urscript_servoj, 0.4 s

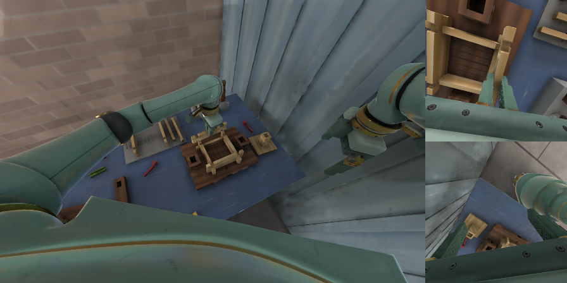R joints 59 61 -48 128 134 -137 32, 363 -280 262, 0 0 -100, -98 17 0, 110. L joints 61 19 -65 87 100 -124 50, 480 86 132, -1 1 -100, 78 63 0, 11. Torso joints 391. Base. Camera 118 11 614, 54 9 -84, 17 -99 0
servoj([1.0272, 1.0639, -0.8387, 2.2394, 2.3410, -2.3894, 0.5511]) # right
rq_move(0) # right
servoj([1.0603, 0.3246, -1.1351, 1.5114, 1.7473, -2.1587, 0.8755]) # left
rq_move(229) # left
set_torso([0.391])
set_base([0.000, 0.000, 0.0000])

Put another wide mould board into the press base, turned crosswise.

servoj([1.0255, 1.0644, -0.8369, 2.2394, 2.3403, -2.3880, 0.5494]) # right
servoj([1.0324, 0.2838, -1.1367, 1.4757, 1.6800, -2.1201, 0.7718]) # left
rq_move(254) # left
set_base([0.000, 0.000, -0.0002])
